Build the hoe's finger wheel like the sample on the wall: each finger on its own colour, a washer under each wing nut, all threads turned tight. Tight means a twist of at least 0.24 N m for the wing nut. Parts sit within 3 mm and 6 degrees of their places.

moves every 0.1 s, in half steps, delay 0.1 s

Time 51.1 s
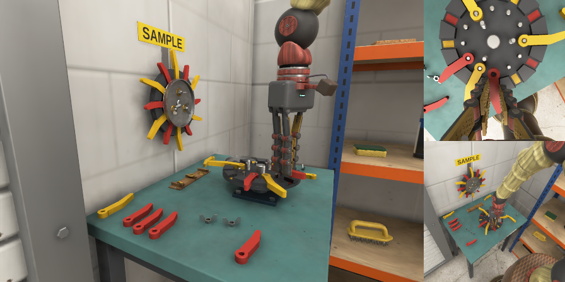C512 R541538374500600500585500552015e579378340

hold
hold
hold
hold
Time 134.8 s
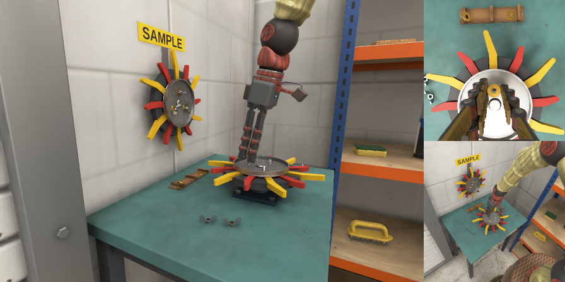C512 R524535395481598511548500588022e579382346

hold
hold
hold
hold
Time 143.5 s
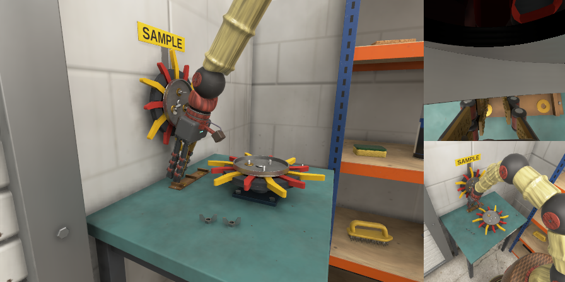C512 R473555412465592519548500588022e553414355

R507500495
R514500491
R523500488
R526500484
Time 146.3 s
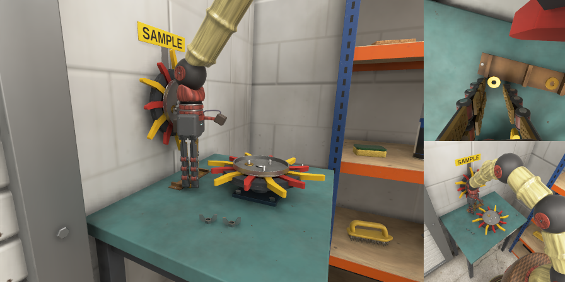C512 R485556402500600501521499598030e548415356

R503510497
R503504497500498500490
R501500497
R502500499500500500500
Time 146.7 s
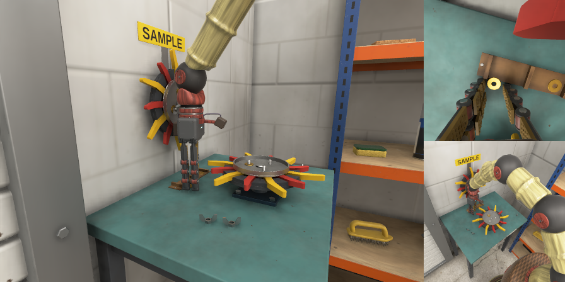C512 R485557402500600501520500598029e548416356

hold
hold
hold
R501498497
R501488497503500503496
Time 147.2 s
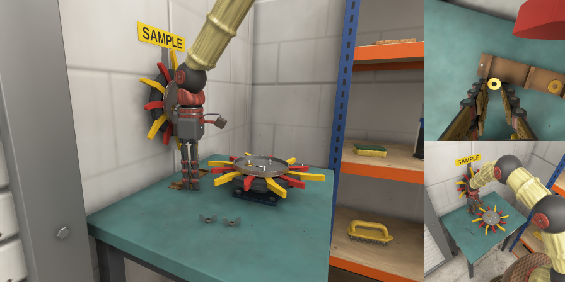C512 R485557402499600501520499598023e548417356

R501472497505500507500
R502444499505500509500
R506420498503504509500
R523408494499516504500
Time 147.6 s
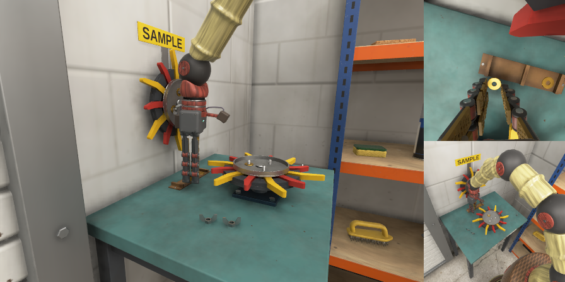C512 R486545402493600504523498597023e552407354

R544412491494532502500
R572430488489558500500
R596450484485580499500
R610472483482594498500
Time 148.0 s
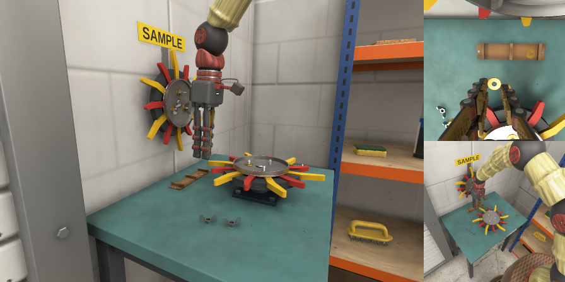C512 R499533399493600500557504582023e563391351

R615488483482600496500
R617498483481602494500
R612500482481600494500
R602500482482590491500
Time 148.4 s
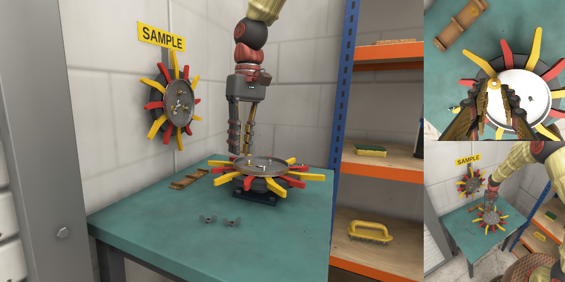C512 R523532396492599492597510521023e576384352

R586502485486576490500
R557508487491550493500
R530514489494526496500
hold
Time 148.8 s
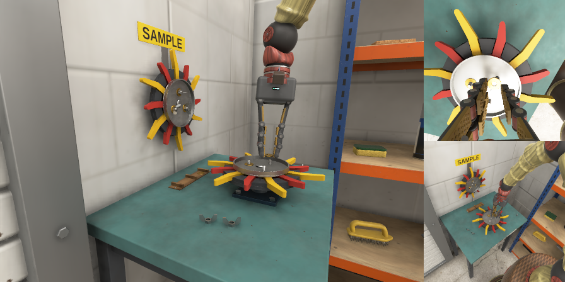C512 R537535394492599487598505480023e582382354

hold
R501496497
hold
hold
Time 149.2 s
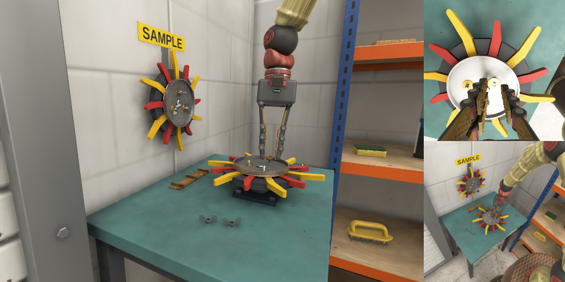C512 R537535394492599487598505480023e582382354

hold
R501500497
R502504499
R502506499
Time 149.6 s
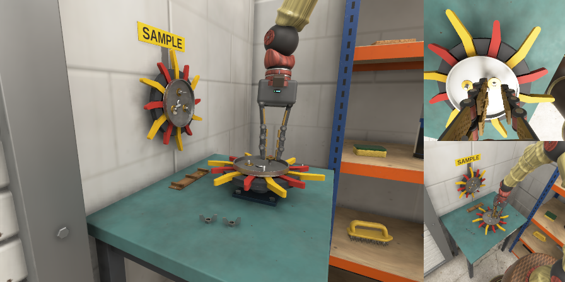C512 R537535394492599487598505480023e581383355

R501506497
R501504497
R501504497
R502508499
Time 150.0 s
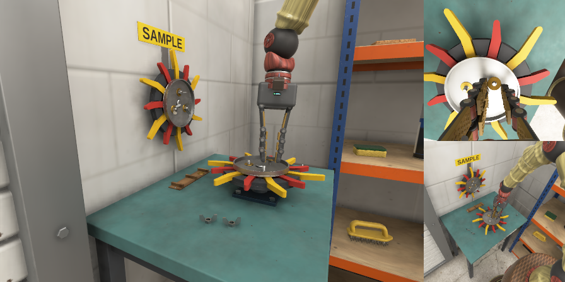C512 R537537394492599487598505480023e581384355

R502496499
R502492499
hold
hold
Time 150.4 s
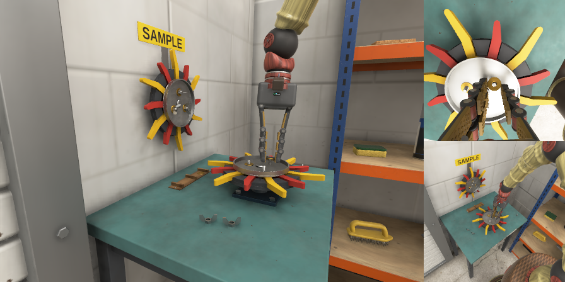C512 R537537394492599487598505480022e581383355

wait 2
R501496497502500499500
R501492497507500495500
R501488496511500494500
R500488494514500493500
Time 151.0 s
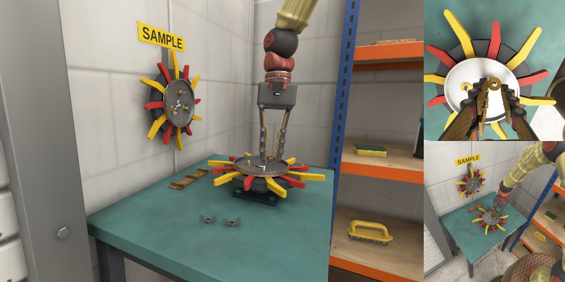C512 R537536394494599491598504480022e580382353

R499490492513500494500
R497492491511500494500
R498496488509500495500
R499498485507500495500
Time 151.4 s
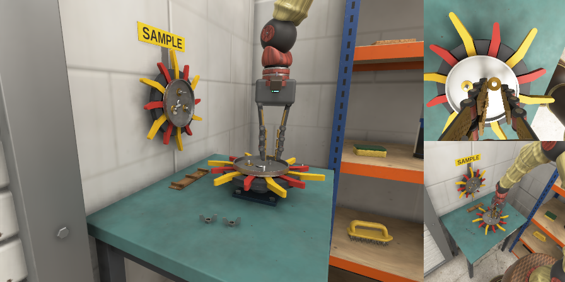C512 R536535392499600499598501480022e579380349

R500498487504500499500
R500498489
R500502494
R501504497
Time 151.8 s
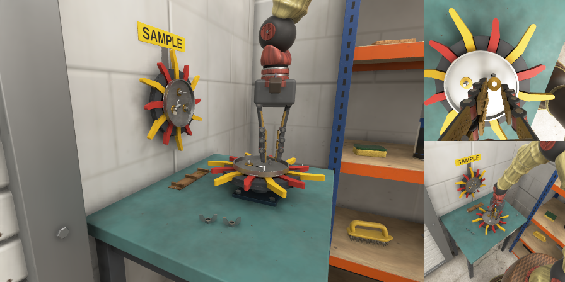C512 R536535390500600501598501480022e578380348

R501504497
R501502497
R501500497
hold
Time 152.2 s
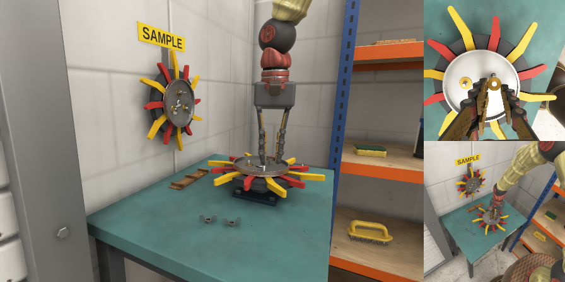C512 R536536390500600501598501480022e578381348

hold
hold
R502494499
R503492501
R502492506
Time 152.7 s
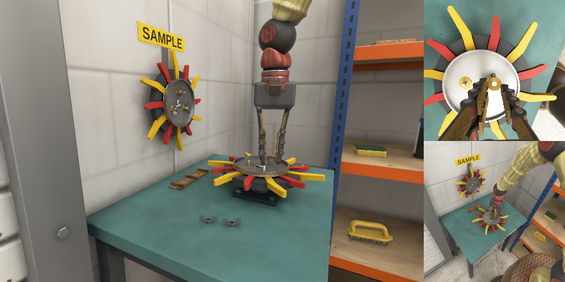C512 R536536390500600501598501480022e578381348

R503494508
R503496508
R502496506
R503496503
